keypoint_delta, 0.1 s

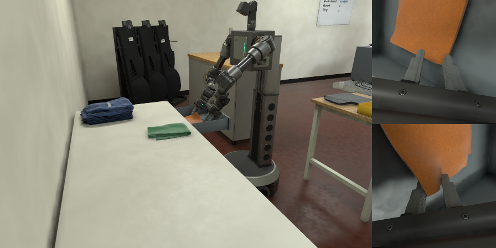R 54 723 2072, -55 82 -15, -77 -57 -27, 26. L 144 712 1875, -59 80 -2, 77 58 27, 32. Base. Camera 1446, -1 36 93, 100 2 0

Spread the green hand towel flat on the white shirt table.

R513490504505504502496497499 L511493503499500501499500501 B500500500
